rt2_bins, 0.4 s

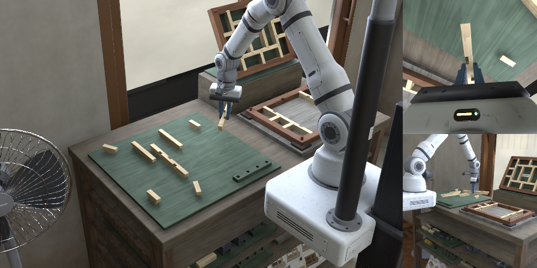R 627 -29 99, 0 0 -100, 79 61 0, 15. Camera -490 996 996, 65 -53 -54, -63 -78 1

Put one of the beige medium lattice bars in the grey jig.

0 121 55 128 129 129 90 255
